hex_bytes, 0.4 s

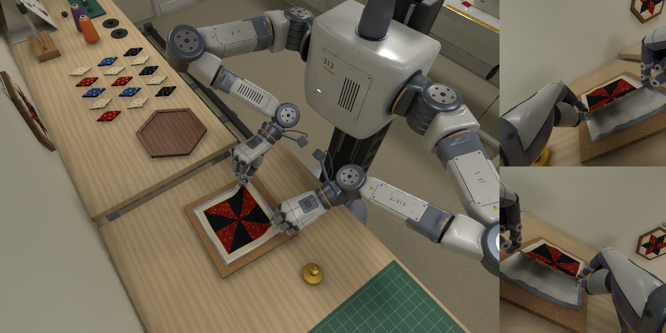R -18 798 521, -24 89 -40, -76 -43 -48, 0, tips 15 39 125, 17 52 126, 6 43 69, -10 41 61, -22 40 55. L 68 793 394, -47 88 -2, 76 42 48, 0, tips 15 -40 126, 16 -52 126, 6 -43 68, -10 -41 61, -22 -40 55. Base. Camera 859, 0 81 58, 100 0 0

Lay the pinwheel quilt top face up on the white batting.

7E97BA8477F77FF7F7FFF8008008008008008008008008008008008008008008007E883B8438267F880DFF3800800800800800800800800800800800800800800800800800800
